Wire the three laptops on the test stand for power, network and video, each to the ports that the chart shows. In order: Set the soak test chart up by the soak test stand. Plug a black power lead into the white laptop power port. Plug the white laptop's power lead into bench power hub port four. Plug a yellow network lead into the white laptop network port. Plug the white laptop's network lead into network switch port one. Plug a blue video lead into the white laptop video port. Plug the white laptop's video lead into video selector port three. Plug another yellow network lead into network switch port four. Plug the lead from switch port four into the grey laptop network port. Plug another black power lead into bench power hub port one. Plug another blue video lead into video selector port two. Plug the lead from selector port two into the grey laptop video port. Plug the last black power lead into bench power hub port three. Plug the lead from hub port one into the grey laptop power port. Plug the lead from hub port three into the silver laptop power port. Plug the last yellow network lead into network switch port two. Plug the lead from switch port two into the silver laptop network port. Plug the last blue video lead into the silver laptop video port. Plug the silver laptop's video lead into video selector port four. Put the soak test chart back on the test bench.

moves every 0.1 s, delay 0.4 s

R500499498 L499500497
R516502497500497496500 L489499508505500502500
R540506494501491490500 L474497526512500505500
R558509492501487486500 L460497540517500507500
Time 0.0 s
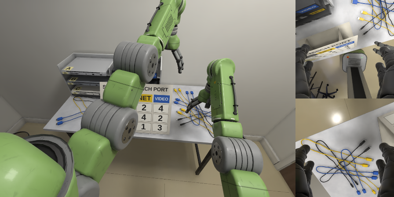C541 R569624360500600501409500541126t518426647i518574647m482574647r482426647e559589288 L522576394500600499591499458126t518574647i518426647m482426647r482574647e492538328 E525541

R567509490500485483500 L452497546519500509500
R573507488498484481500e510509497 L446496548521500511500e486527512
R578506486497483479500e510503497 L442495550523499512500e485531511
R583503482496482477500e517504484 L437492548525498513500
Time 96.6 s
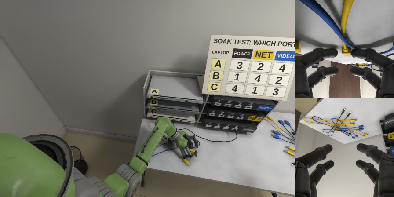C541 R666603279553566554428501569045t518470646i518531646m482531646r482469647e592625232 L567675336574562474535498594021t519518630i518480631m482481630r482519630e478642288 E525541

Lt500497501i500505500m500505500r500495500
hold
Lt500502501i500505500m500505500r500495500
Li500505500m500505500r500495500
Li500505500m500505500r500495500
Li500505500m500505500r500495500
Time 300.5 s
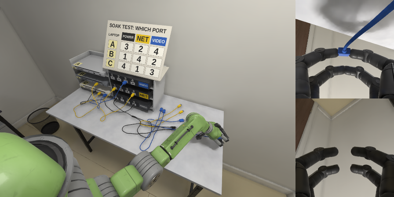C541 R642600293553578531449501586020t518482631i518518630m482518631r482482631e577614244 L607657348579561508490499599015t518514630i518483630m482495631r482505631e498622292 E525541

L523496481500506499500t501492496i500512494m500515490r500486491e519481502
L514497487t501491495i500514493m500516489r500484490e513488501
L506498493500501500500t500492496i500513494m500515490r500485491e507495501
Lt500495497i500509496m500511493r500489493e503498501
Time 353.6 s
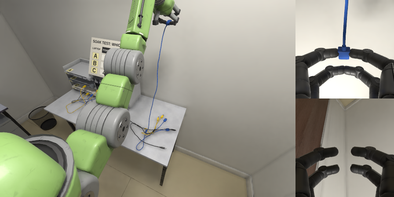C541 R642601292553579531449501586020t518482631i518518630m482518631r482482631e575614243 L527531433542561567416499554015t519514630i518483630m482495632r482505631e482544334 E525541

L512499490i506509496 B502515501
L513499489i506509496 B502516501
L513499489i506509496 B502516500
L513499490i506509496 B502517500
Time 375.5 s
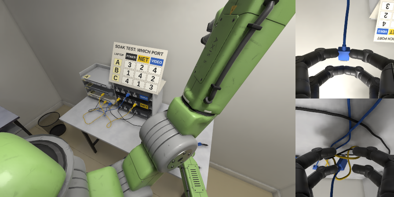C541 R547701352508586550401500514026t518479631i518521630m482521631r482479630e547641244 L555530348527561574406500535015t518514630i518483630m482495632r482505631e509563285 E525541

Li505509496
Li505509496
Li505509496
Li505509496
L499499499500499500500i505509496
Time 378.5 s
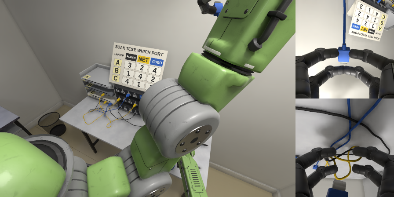C541 R547701352508586550401500514026t518479631i518521630m482521631r482479630e547642244 L541508347499561579400499500015t518514630i518483630m482495632r482505631e510539282 E525541

Li505520489r500479485
Li505520489
Li505520489
Li505520489
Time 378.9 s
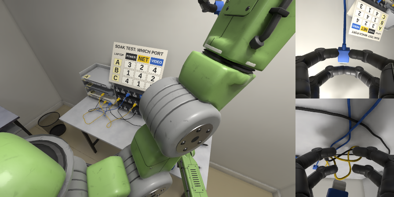C541 R547701352508586550401500514026t518479631i518521630m482521631r482479630e547642244 L541508347499561579400499500014t518513630i518483630m482495631r482505631e510538282 E525541

Li505520489
Li505520489
Li505520489
R499500498t500496500i500504500m500504500r500496500 Li505520489
R499500496t500493500i500507500m500507500r500493500 Li504520489
R499501492 Li504520489
R498502488 Li504520489
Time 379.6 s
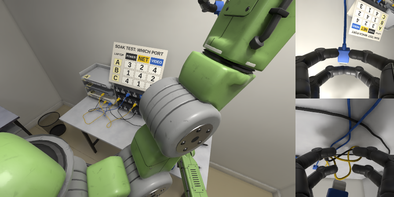C541 R547701352508586550401500514026t518479631i518521630m482521631r482479630e547642244 L541508347499561579400499500014t517513630i518483630m482495631r482505631e510539282 E525541

R497503485 Li504520489
R497503482 Li504520489
R496502479501500500500 Li504520489
R495500477504500500500 Li504520489
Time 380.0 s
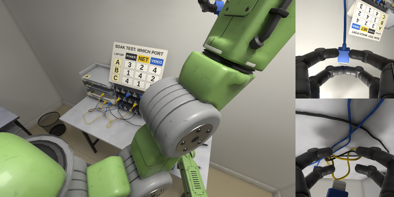C541 R547701349508586550401500515039t518473631i518527630m482527631r482473630e547642242 L541508347499561579400499500014t517513630i518483630m482495631r482505631e510539282 E525541

R495498473506500499500 Li504520489
R494496470508500498500 Li504520489
R497493470510500498500 Li504519489
R502489472510500499500 Li504520489
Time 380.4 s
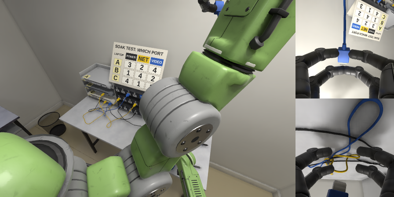C541 R545702342508586551401500514040t518472631i518528630m482528631r482472631e547644235 L541508347499561579400499500014t517513630i518483630m482495631r482505631e510539282 E525541

R509485476508500499500 Li504520489
R516481481505500499500 Li504520489
R521479485504500499500 Li504520489
R522478487504500500500 Li504520489
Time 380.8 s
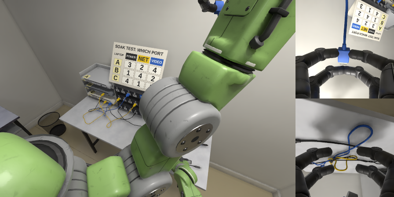C541 R544700330509579561401500515040t518472631i518528630m482528631r482472631e549645218 L541507347499561579400499500014t517513630i518483630m482495631r482505631e510538282 E525541

R521478487503500499500 Li504520489
R520479487503500499500 Li504520489
R517482489503501499500 Li504520489
R512486492 Li504520489
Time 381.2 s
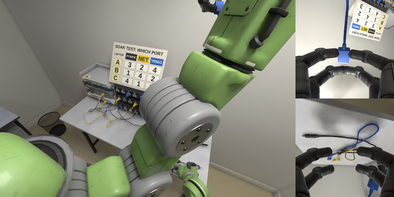C541 R552692323510574567401500514040t518472631i518528630m482528631r482472631e550644205 L542508348499561579400499500014t517513630i518483630m482495631r482505631e510539282 E525541

R507491494501500499500 Li504520489
R503496497 Li504520489
Li503520489
Li503520489
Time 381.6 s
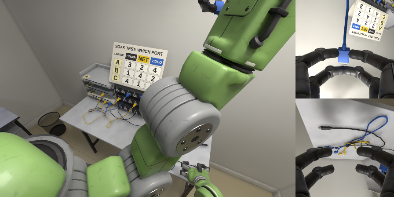C541 R560683318510571570401500515040t518472631i518528630m482528631r482472631e547642198 L542508348499561579400499500014t517513630i518483630m482495631r482505631e510539282 E525541

Li503520489
Li503520489
Li503520489
Li503520489
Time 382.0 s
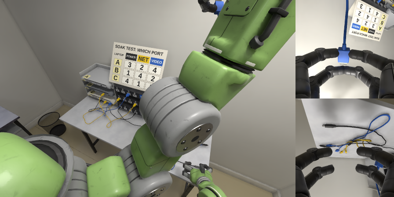C541 R561682317511571570401501514040t518472631i518528630m482528631r482472631e547641197 L542508348499561579400499500014t517513630i518483630m482495631r482505631e510539282 E525541

Li503520489
Li503520489
Li503520489
Li503520489
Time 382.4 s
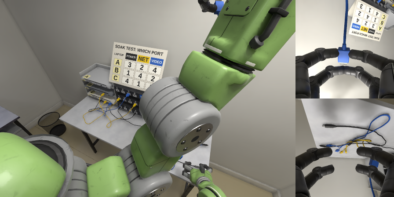C541 R561682317511571570401501514040t518472631i518528630m482528631r482472631e547641197 L542508348499561579400499500014t517513630i518483630m482495631r482505631e510538282 E525541

Li503520489
Li503520489
Li503520489
Li503520489
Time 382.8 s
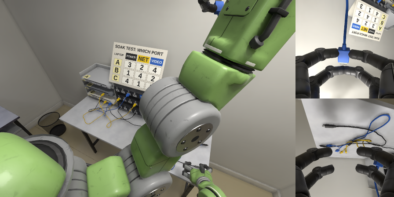C541 R561682317511571570401501514040t518472631i518528630m482528631r482472631e547641197 L542508348499561579400499500014t517513630i518483630m482495631r482505631e510539282 E525541

Li503520489
Li503520489
Li503520489
Li503520489
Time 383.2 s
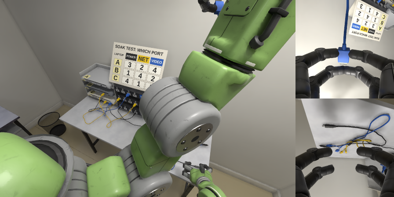C541 R561682317511571570401501514040t518472631i518528630m482528631r482472631e547641197 L542508348499561579400499500014t517513630i518483630m482495631r482505631e510538282 E525541

Li503520489
Li503520489
Li502520489
Li502520489
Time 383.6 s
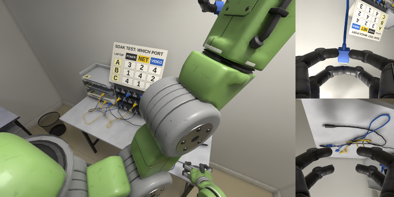C541 R561682317511571570401501514040t518472631i518528630m482528631r482472631e547641197 L542508348499561579400499500014t517513630i518483630m482495631r482505631e510539282 E525541

Li502520489
Li502520489
Li502520489
Li502520489
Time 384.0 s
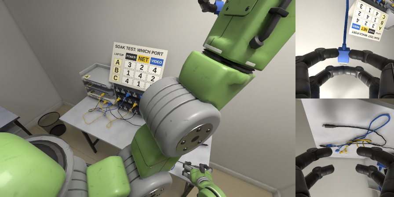C541 R561682317511571570401501514040t518472631i518528630m482528631r482472631e547641197 L542508348499561579400499500014t517513630i518483630m482495631r482505631e510539282 E525541

Li502520489
Li502520489
R502498499500501500500 L496500501i502520489
R507496497500502500500 L494500504500501500500i502520489
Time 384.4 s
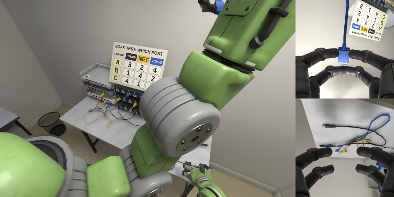C541 R561682317511571570401501514040t518472631i518528630m482528631r482472631e547641197 L542508348499561579400499500014t517513630i518483630m482495631r482505631e510539282 E525541

R514492495500505500500 L490500510i502520489
R521487493499507500500 L485501516500501499500i502520489
R525484491499508500500 L481502521500502499500i502520489
R527483491499509500500 L479502524500503500500i502520489
R529484490498510500500 L479502525500503500500t501489494i502517491m500519487r500482487e485503516
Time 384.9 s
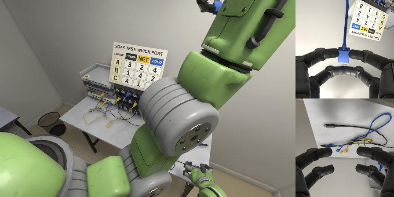C541 R563681317511571570401500516040t518472631i518528630m482528631r482472631e546641197 L541508349500561579400499500014t517513630i518483630m482495631r482505631e509539283 E525541

R530483490498510500500 L479501525500502500500t501493496i502511495m500513492r500487492
R530484490499510500500 L479501524500502500500t501495497i502509496m500511493r500489494
R531483490499510500500 L480501523500503500500i502509496
R531483490498510500500 L483502524501502500500i502509496m500512493
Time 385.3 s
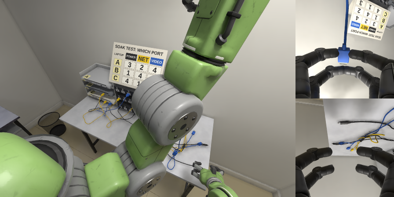C541 R574675313519572567404500527040t518472631i518528630m482528631r482472631e544640197 L534509357502561579400499503014t517513630i518483630m482495631r482505631e506541289 E525541

R532483489498511500500 L486502524502502500500i502509496r500489493
R531484489499511500500 L493502526502501500500i502509496
R531483488499510500500 L500503527503501499500i502509496
R531483488499510500500 L506503527504500499500t500493496i502510495m500513491r500488492
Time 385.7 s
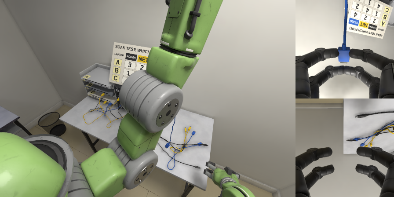C541 R587669309527573563408500540040t518472631i518528630m482528631r482472631e541639200 L526510368505561579400499507015t519514630i518483631m482495632r482505631e500542296 E525541

R531482489499510500500 L509503528505500500500t500492495i502512494m500515490r500486491
R531483490498510500500 L510502527505500500500t500491495i502514493m500517489r500484490
R499500498500500500500 L499498498500500500500t500490494i502516492m500519487r500483488
L498499498500500500500i502516492
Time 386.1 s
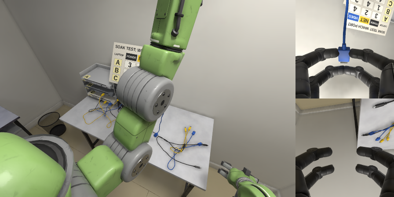C541 R601662304535574557415500553040t518472631i518528630m482528631r482472631e542639205 L524511380507559580400500509015t519514630i518483631m482495632r482505631e498544303 E525541

Lt499489494i502517492m500519487r500482488
Li502517491
R500501499 L499500500i502517491
Lt500490494i502515492m500517488r500483489
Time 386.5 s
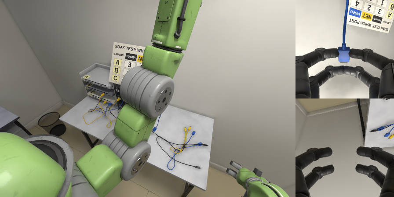C541 R607659302538575554419500558040t518472631i518528630m482528631r482472631e542638208 L525512385507558582400499509014t519513630i518483630m482495632r482505631e498545306 E525541

Lt501494497i502510496m500513493r500488494
Li502510496
Li502510496r500488493
Li502510495
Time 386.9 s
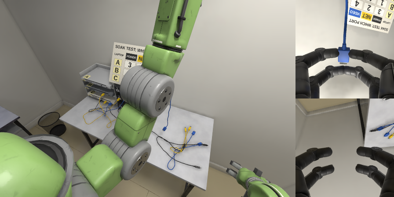C541 R607659302538575554418500558040t518472631i518528630m482528631r482472631e542638208 L526512385507558581400499509014t518513630i518483631m482495631r482505631e499545306 E525541

Li502510495
Li502510495
Li502510495
Li502510495
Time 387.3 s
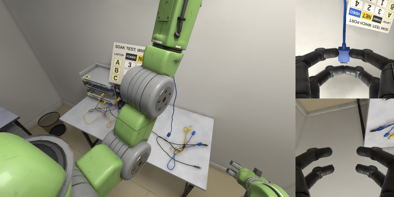C541 R607659302538575554418500558040t518472631i518528630m482528631r482472631e542638208 L525512385507558582400499509015t519513630i518483631m482495632r482505632e499545306 E525541

Li503510495
Li503510495
Li503510495
Li503510495
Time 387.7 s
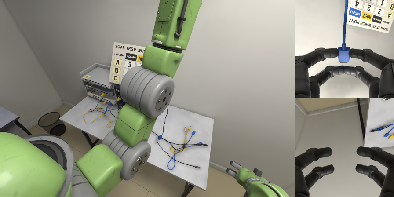C541 R607659302538575554418500558040t518472631i518528630m482528631r482472631e542638208 L526512385507558582400499509015t519513630i518483631m482495632r482505632e499545306 E525541

Li503510495
Li503510495
Li503510495
Li503510495
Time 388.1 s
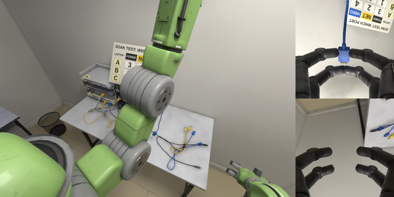C541 R607659302538575554418500558040t518472631i518528630m482528631r482472631e542638208 L526512385507558582400499509015t519513630i518483631m482495632r482505632e499545306 E525541

Li503510495
Li503510495
Li503510495
Li503510495
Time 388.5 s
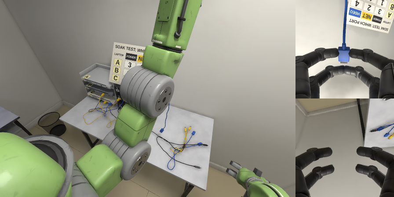C541 R607659302538575554418500558040t518472631i518528630m482528631r482472631e542638208 L526512385507558582400499509015t519513630i518483631m482495632r482505632e499545306 E525541

Li503510495
Li503510495
Li503510495
Li503510495
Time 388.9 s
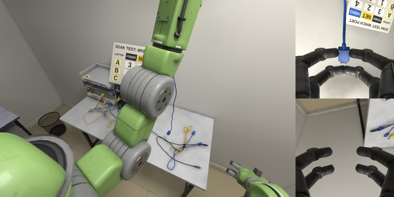C541 R607659302538575554418500558040t518472631i518528630m482528631r482472631e542638208 L526512385507558582400499509015t519513630i518483631m482495632r482505632e499545306 E525541

Li503510495
Li503510495
Li503510495
Li503510495
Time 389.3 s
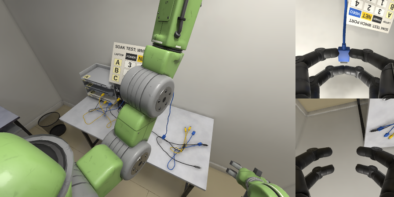C541 R607659302538575554418500558040t518472631i518528630m482528631r482472631e542638208 L526512385507558582400499509015t519513630i518483631m482495632r482505632e499545306 E525541

Li503510495
Li503510495
Li503510495
Li503510495
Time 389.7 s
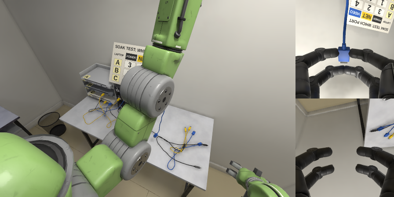C541 R607659302538575554418500558040t518472631i518528630m482528631r482472631e542638208 L526512385507558582400499509015t519513630i518483631m482495632r482505632e499545306 E525541

Li503510495
Li504510495
Li504510495
Li504510495
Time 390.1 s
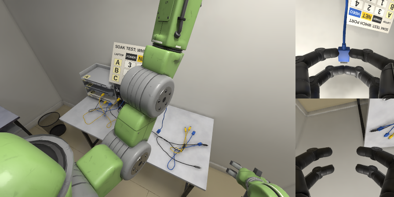C541 R607659302538575554418500558040t518472631i518528630m482528631r482472631e542638208 L526512385507558582400499509015t519513630i518483631m482495632r482505632e499545306 E525541

Li504510495
Li504510495
Li504510495
Li504510495
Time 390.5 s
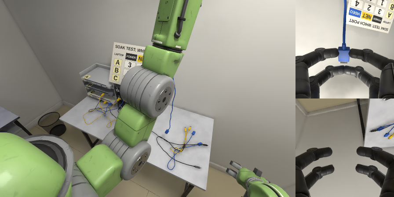C541 R607659302538575554418500558040t518472631i518528630m482528631r482472631e542638208 L526512385507558582400499509015t519513630i518483631m482495632r482505632e499545306 E525541

Li504510495
Li504510495
Li504510495
Li504510495
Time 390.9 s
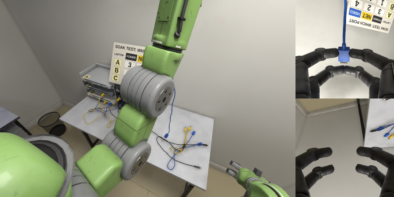C541 R607659302538575554418500558040t518472631i518528630m482528631r482472631e542638208 L526512385507558582400499509015t519513630i518483631m482495632r482505632e499545306 E525541

Li504510495
Li504510495
Li504510495
Li504510495
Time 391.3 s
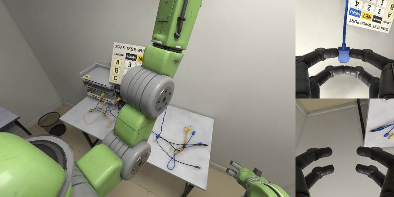C541 R607659302538575554418500558040t518472631i518528630m482528631r482472631e542638208 L526512385507558582400499509015t519513630i518483631m482495632r482505632e499545306 E525541

Li504510495
Li504510495
R501499499 L499499500i504510495
R502498501499500500500 L500500504501500500500i504510495
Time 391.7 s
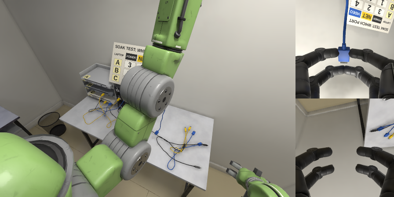C541 R607659302538575554418500558040t518472631i518528630m482528631r482472631e542638208 L526512385507558582400499509015t519513630i518483631m482495632r482505632e499545306 E525541

R505497503498500501500 L502501510502500500500i504510495
R499500499500500500500 L498499497500500500500i504510495
R495501497 L497498492i504510495
Li504510495
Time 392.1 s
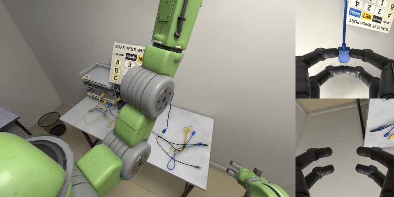C541 R607659302538575554418500558040t518472631i518528630m482528631r482472631e542638208 L526512386507558581400499509015t519513630i518483631m482495632r482505632e499545306 E525541

Li504510495
Li504510495
Li505510495
Li505510495
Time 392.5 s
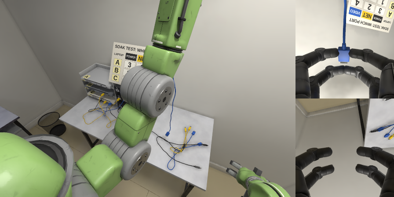C541 R607659302538575554418500558040t518472631i518528630m482528631r482472631e542638208 L526512386506557582400499509015t519513630i518483631m482495632r482505632e498545306 E525541

Li505510495
Li505510495
Li505510495
Li505510495
